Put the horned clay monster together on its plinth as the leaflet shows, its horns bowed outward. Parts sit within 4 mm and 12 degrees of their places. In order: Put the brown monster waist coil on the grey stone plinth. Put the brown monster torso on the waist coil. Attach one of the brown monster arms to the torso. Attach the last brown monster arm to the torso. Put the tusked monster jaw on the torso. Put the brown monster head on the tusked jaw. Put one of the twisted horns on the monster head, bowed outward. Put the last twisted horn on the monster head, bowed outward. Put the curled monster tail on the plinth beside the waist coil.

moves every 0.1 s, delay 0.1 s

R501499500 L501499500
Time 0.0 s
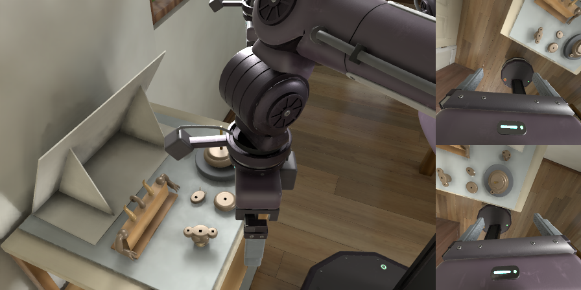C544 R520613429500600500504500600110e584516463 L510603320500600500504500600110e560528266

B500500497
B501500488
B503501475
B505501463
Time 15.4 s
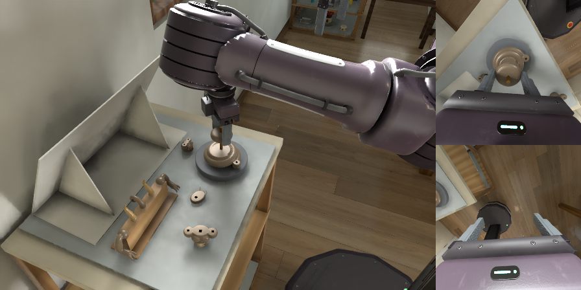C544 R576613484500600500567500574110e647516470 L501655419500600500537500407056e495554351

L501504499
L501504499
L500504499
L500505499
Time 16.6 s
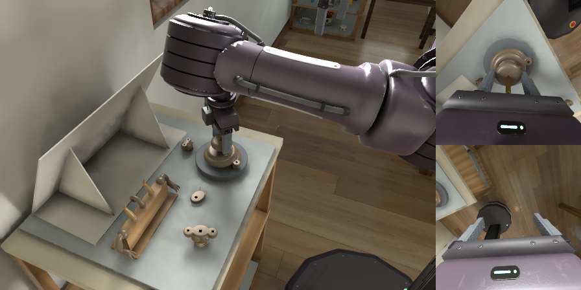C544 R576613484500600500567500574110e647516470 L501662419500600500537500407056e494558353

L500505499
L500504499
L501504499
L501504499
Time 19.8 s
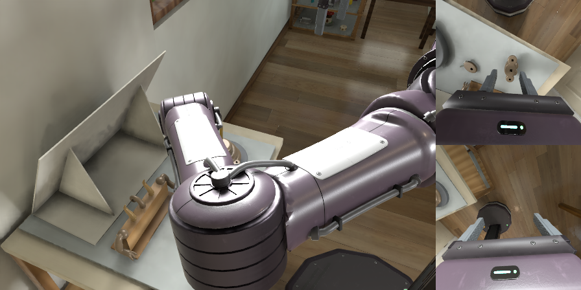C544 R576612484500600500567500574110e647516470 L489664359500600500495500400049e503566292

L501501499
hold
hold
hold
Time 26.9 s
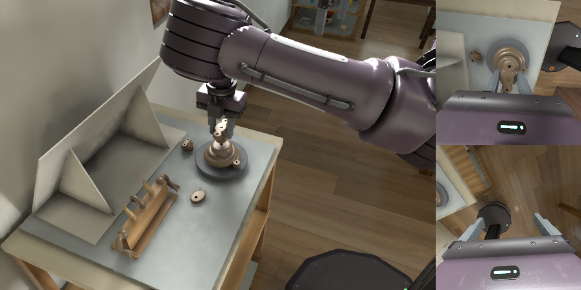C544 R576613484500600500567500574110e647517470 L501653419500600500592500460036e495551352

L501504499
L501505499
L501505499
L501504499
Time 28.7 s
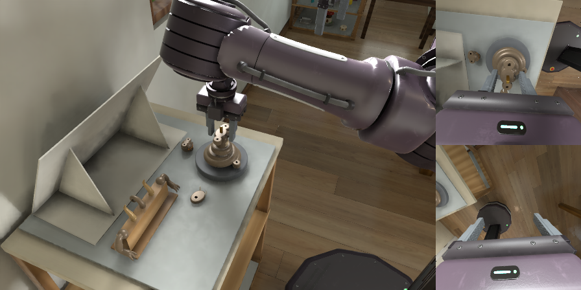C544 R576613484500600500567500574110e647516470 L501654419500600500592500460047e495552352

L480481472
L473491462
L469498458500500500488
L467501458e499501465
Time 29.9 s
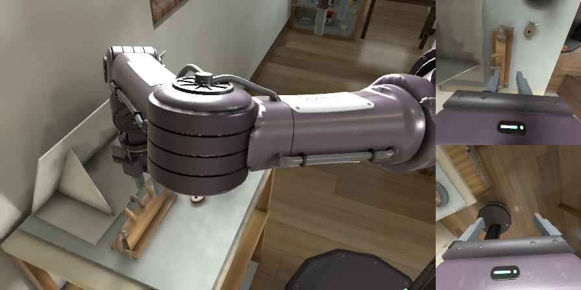C544 R576613484500600500567500574110e647516470 L460648369500600500592500460035e496553310

L472509464e501512491
L478517471e499511498
L486521481e498511501
L494520491e497510504
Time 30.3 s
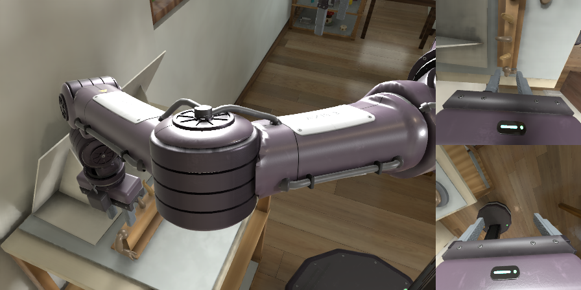C544 R576613484500600500567500574110e647516470 L448654355501600500592499460035e497558305

L500513498e497508505
Le498503504
hold
hold
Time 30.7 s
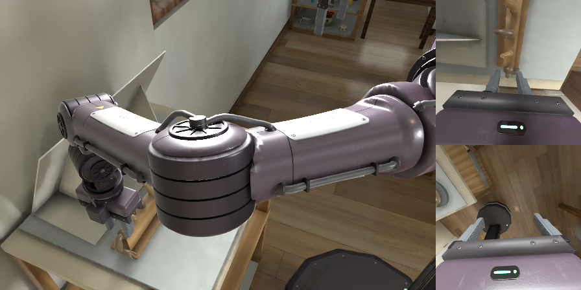C544 R576613484500600500567500574110e647516470 L447659353500600500592500460035e496561305

hold
L501499500
hold
L502498501
L502498501
hold
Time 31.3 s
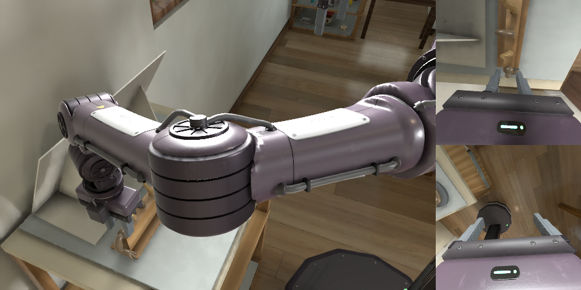C544 R576613484500600500567500574110e647516470 L447659354500600500592500460035e496561305

hold
L502505500
L502510500
L501510501e497508506
L501509501e498508503
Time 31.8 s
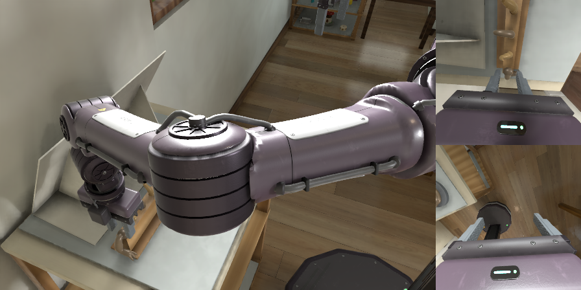C544 R576613484500600500567500574110e647516470 L448662354500600500592500460035e496562306

Le499505502
hold
hold
L502499500500500500479
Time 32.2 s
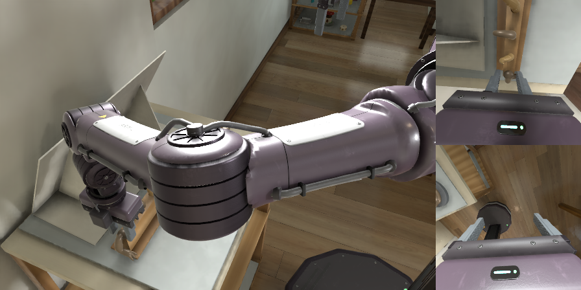C544 R576613484500600500567500574110e647517469 L447664354500600500592500460035e496564306

hold
hold
hold
hold
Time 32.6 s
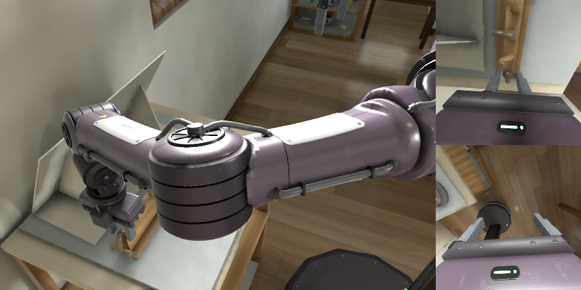C544 R576613484500600500567500574110e647517470 L448664354500600500592500460033e496564306

hold
L501498499
L501493499
L501486500
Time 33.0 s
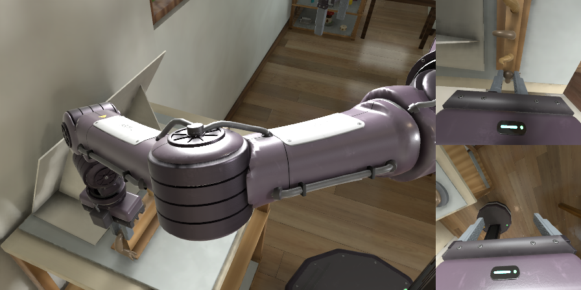C544 R576613484500600500567500574110e647517470 L448664354500600500592500460022e496564306

L502479501
L505473503
L512468513
L521468524499500500500
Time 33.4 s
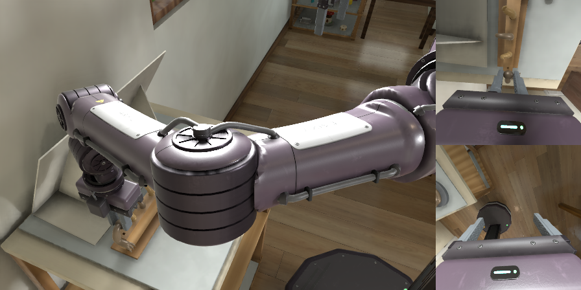C544 R576613484500600500567500574110e647517469 L449654355500600500592500460022e497562304

L529477533
L533488538499500500500e494491517
L534493539e493490522
L534495540499500500500e493487527
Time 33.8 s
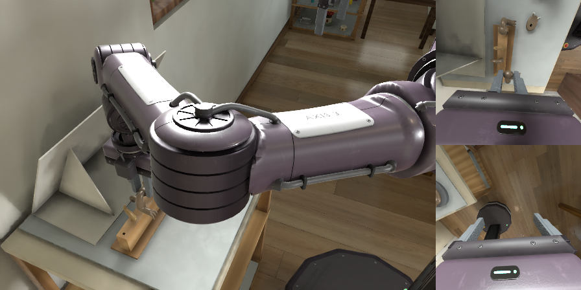C544 R576612484500600500567500574110e647517470 L461646370499600499592500460022e496559307

L534496540e493489531
L534495539e494491531
L535496539500500500500e496489534
L535496539e498487539
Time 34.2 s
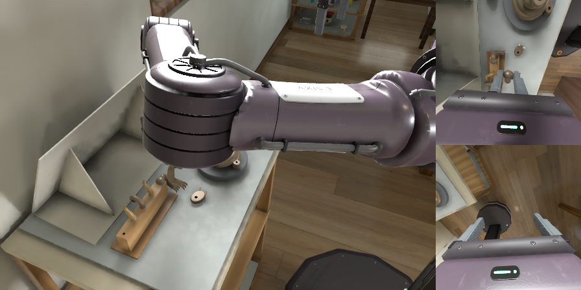C544 R576613484500600500567500574110e647516470 L476644388499600497592500460022e494554319

L534496538499500500500e499490540
L534496538e500495540
L531498535e502498538
L527500530500500501500e504497535
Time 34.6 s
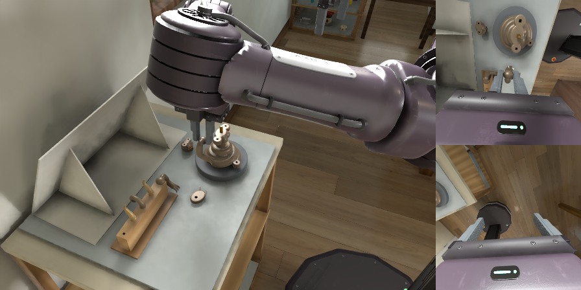C544 R576613484500600500567500574110e647516470 L491643405499600496592500460022e493549336

L518504519e505495526
L509507509e504496517
L503505502
hold
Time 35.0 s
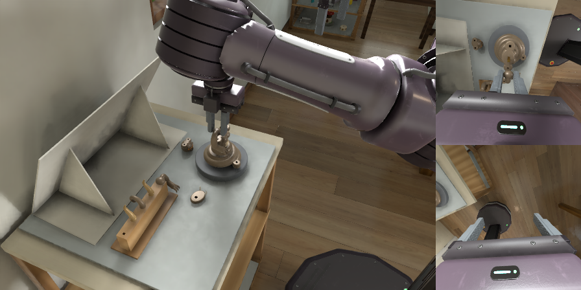C544 R576613484500600500567500574110e647516470 L498645413498600496592500460022e495547346

hold
L500499499
hold
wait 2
L500499498
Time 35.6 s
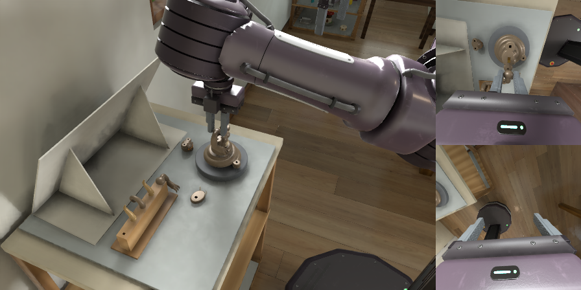C544 R576613484500600500567500574110e647516470 L498645413498600496592500460022e495547347

hold
hold
hold
L500501499
L500502499501499500500
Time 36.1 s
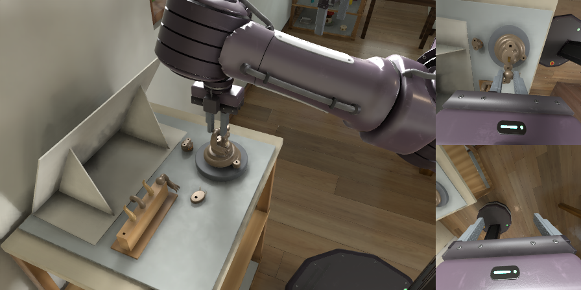C544 R576613484500600500567500574110e647516470 L498645412498600496592500460022e495547346

L500503499501498501500
L500503499
L501503499
L501503499
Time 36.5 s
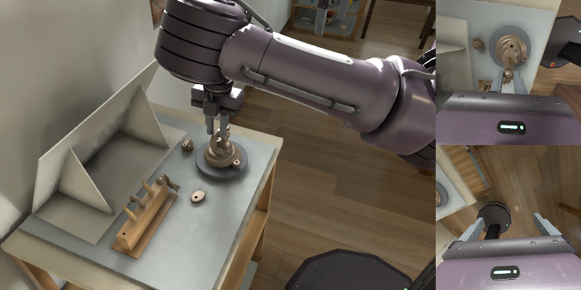C544 R576613484500600500567500574110e647516470 L498647412497600497593501462022e495548346

L501503499
L500503499
L500502499
L500502499
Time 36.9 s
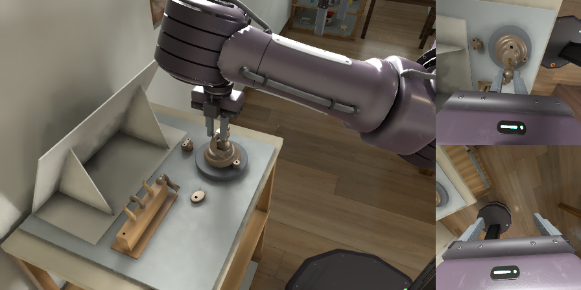C544 R576613484500600500567500574110e647516470 L497648412497600497592501462022e495549346

hold
L501501499
L501502499
L501503499
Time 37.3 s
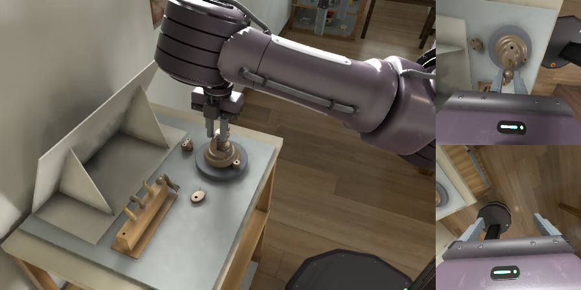C544 R576613484500600500567500574110e647516470 L498649412497600497592501462022e495550347

L500502499
L500502499
hold
L501501499
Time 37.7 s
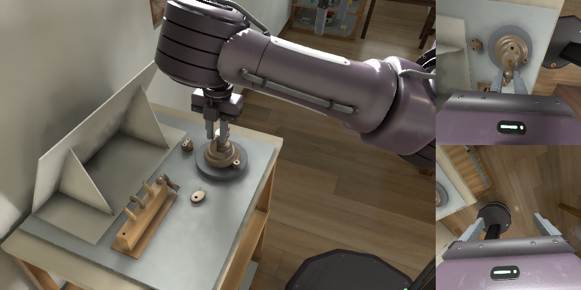C544 R576613484500600500567500574110e647516470 L497651412497600497592501462022e494550347

hold
hold
L500499499500500500515
L500499499500500500511
hold
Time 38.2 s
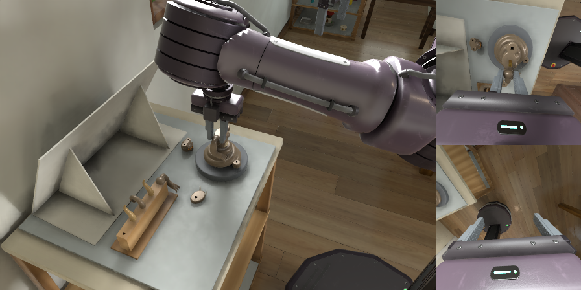C544 R576613484500600500567500574110e647516470 L497651413497600497593501462022e494550347

hold
L501498499
L501491499
L499484497
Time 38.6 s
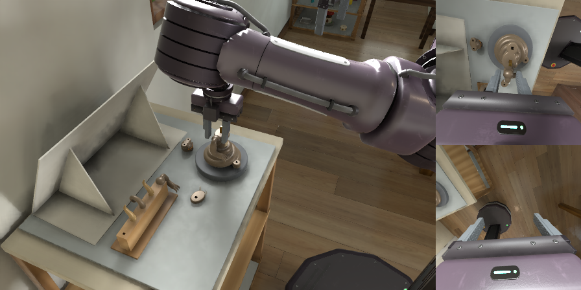C544 R576613484500600500567500574110e647516470 L497650412497600497592501462033e494550347

L487484489
L474489481501500499500
L465501475e498500479
L461512472501501499500
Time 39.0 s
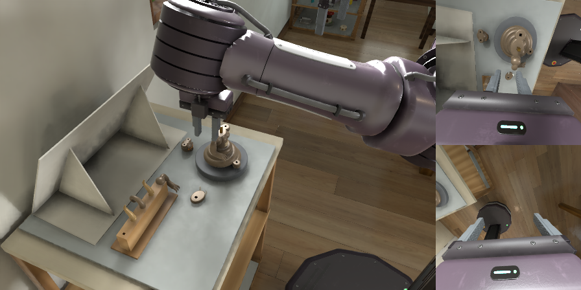C544 R576613484500600500567500574110e647516470 L489645407498600498593501462033e494548341

L460517473501501499500
L462517474
L465517476501501500500e496518487
L470517479e497516489
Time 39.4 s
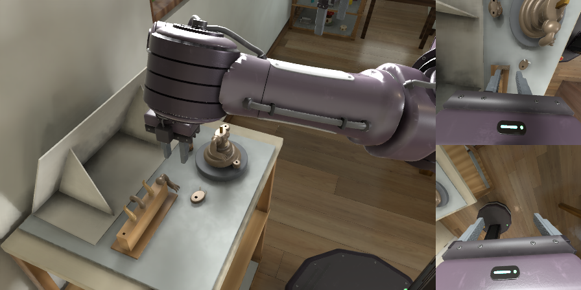C544 R576613484500600500567500574110e647516470 L472652396500600499592500461033e493552332

L480516484501500500500
L490512492
L497506498e499507502
Le499506503
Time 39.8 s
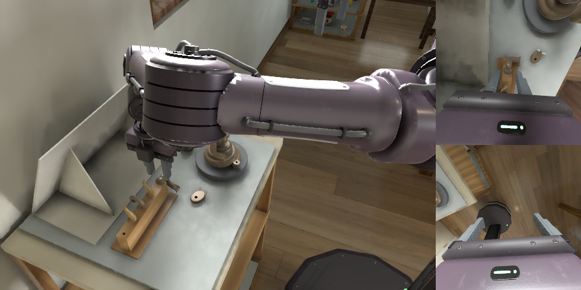C544 R576613484500600500567500574110e647516470 L463659390500600500592500460033e492557329

L501499500
hold
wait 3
L502499500
hold
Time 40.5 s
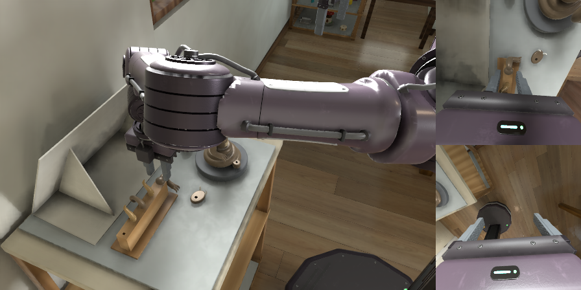C544 R576613484500600500567500574110e647516470 L463659390500600500592500461033e492558328

hold
hold
L501505499
L501510498
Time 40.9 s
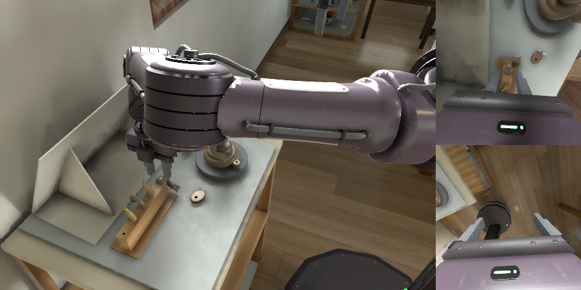C544 R576613484500600500567500574110e647516470 L463659391500600500592500461033e492558329

L501511498
L500509499
hold
L501501500
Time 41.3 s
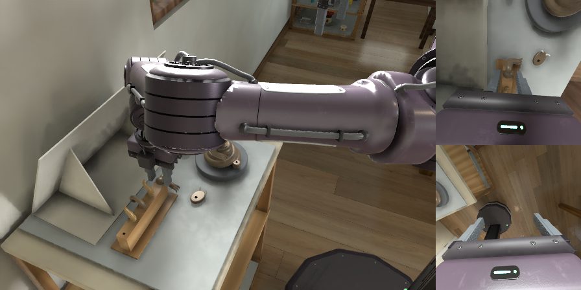C544 R576613484500600500567500574110e647516470 L463664390500600500592500461033e491561329

L501499500500501500480
L501499499
L501499499500500500500
hold
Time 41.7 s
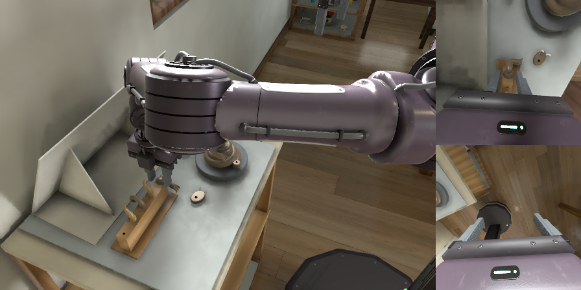C544 R576613484500600500567500574110e647516470 L463664390500600500592500460033e491561330

hold
hold
L501498499
L501493500
L501487500
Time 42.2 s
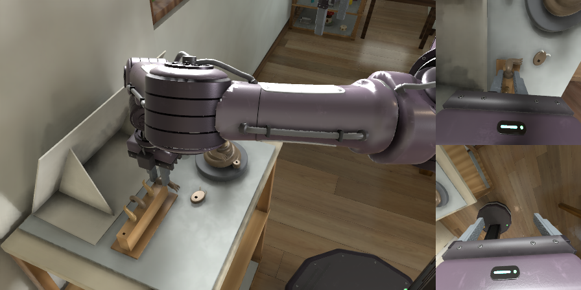C544 R576613484500600500567500574110e647516470 L463664390500600500592500460022e491561329

L502480500
L502473500
L504463503
L509456507e504479501
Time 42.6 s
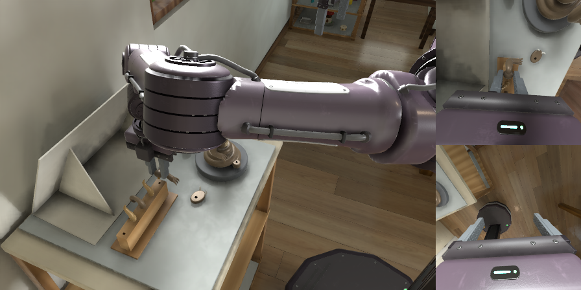C544 R576613484500600500567500574110e647516470 L463656390500600500592500460022e492557327

L518459515
L527466523500500500500
L533476529501500499500
L536483532e503486524
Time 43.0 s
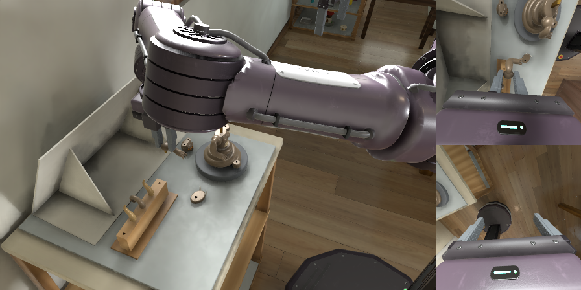C544 R576613484500600500567500574110e647516470 L471639397500600500592500460022e493550328

L538487533501500499500e505484528
L538487534e505488528
L538488533502501499500e506489529
L537491532e508487529
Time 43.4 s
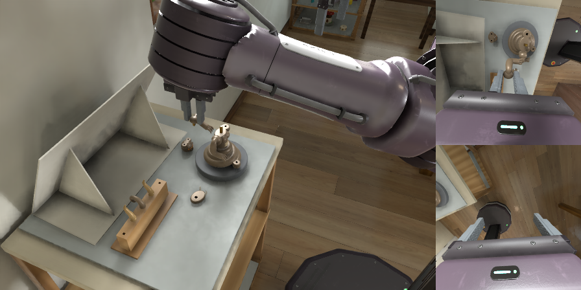C544 R576613484500600500567500574110e647516470 L487632411501600502592500460022e495544339

L533503528501500499500e507495529
L527516523501500499500
L517526514
L508530506
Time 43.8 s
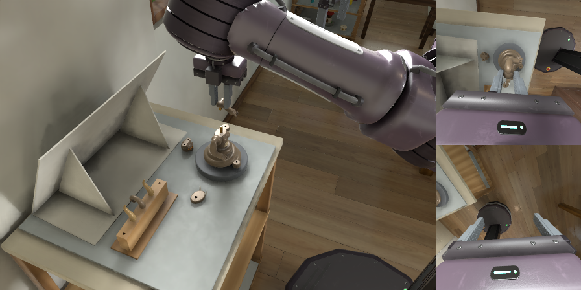C544 R576613484500600500567500574110e647516470 L502634424502600503591499459022e498542351

L503525501e496519508
L501516499
L501508498
hold
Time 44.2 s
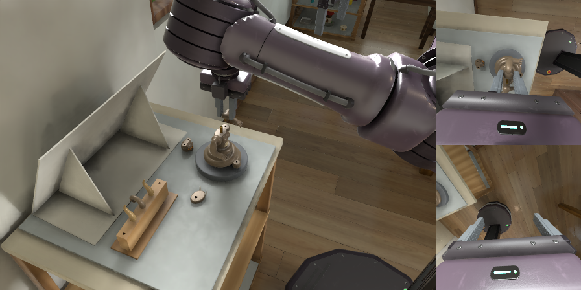C544 R576613484500600500567500574110e647516470 L504645426502600503591499459022e497549354

hold
L500499499
hold
hold
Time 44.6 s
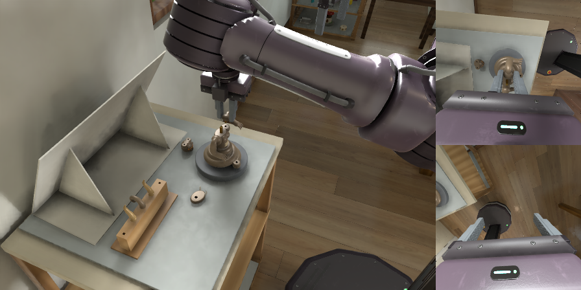C544 R576613484500600500567500574110e647516470 L504645426502600504591500459022e497549354

L500499498
hold
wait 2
L500500499
L500502498
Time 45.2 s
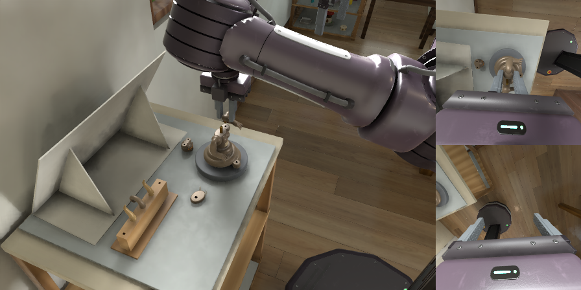C544 R576613484500600500567500574110e647516470 L504645426502600504591500459022e497549354

L500504498500500501500
L501504499
L501503499
L501503499
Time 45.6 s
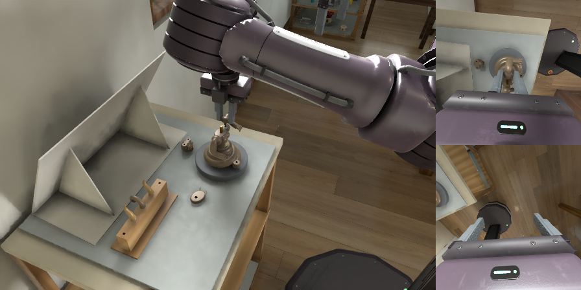C544 R576613484500600500567500574110e647516470 L503647426501600503591500459022e496550354

L501503499
L500502499
L500502499
hold
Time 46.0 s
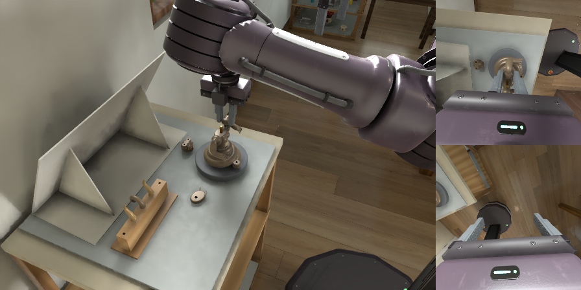C544 R576613484500600500567500574110e647516470 L503648426501600504591500459022e496550354

L501502499
L501502499
L500502499
L500502498
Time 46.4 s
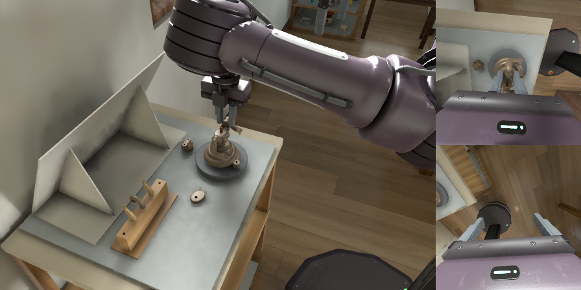C544 R576613484500600500567500574110e647516470 L504650426501600504591500459022e496551355

L501502498
L501502499
L500502499
hold
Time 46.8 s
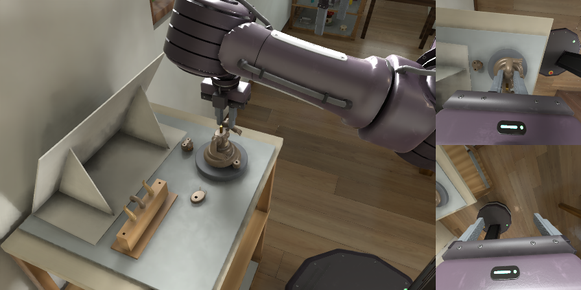C544 R576613484500600500567500574110e647516470 L504651426501600504591500459022e496552355

hold
L500500499500500500514
L500500499500500500511
hold
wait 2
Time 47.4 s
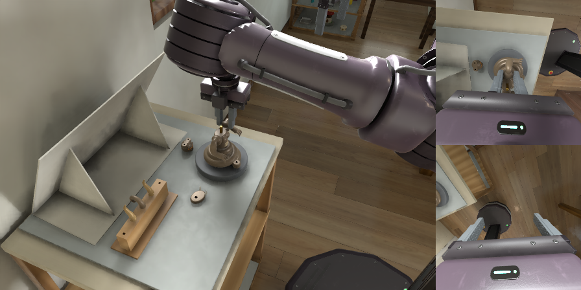C544 R576613484500600500567500574110e647516470 L503651426501600503591500459026e496552355

L501499499
L501497498
L501490498
L500483496500497500500
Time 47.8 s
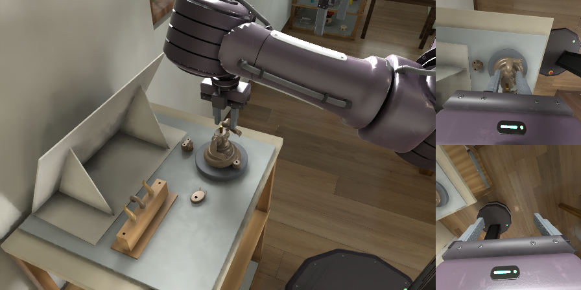C544 R576613484500600500567500574110e647516470 L503650426501600503591500459033e496552355

L494484484500487500500
L487489471499475500500
L482494461499466500500e494500467
L480498455499460500522
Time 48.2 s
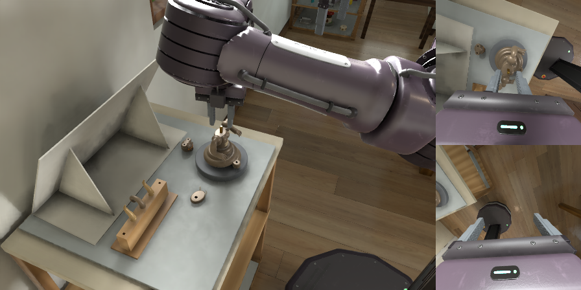C544 R576613484500600500567500574110e647516470 L499644417500600503599500485033e495550347

L479500453499458500500
L479502454498459499500
L482509459499464499500
L485518466499469500500e501510475
